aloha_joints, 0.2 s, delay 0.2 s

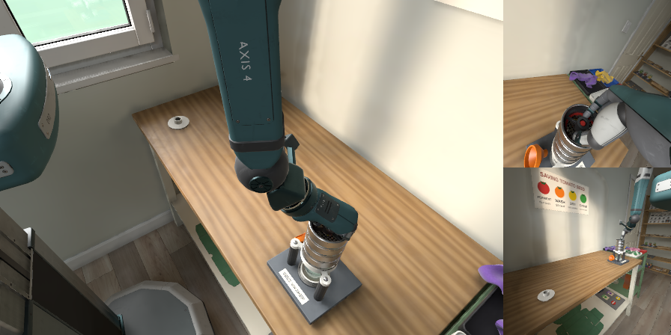R joints 28 58 116 -34 30, 531 -221 229, 25 20 -95, 62 -79 0, 18, tips 15 24 125, 16 69 125, 6 44 74. Torso joints 938. Camera 259 -436 718, 30 62 -72, 90 -43 0
[0.496, 1.009, 2.020, -0.597, 0.520, 0.18, 0.015, 0.024, 0.125, 0.016, 0.069, 0.125, 0.006, 0.044, 0.074, 0.938]

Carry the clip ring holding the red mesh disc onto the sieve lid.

[0.497, 1.016, 2.015, -0.599, 0.519, 0.18, 0.015, 0.024, 0.124, 0.016, 0.070, 0.125, 0.006, 0.044, 0.075, 0.938]
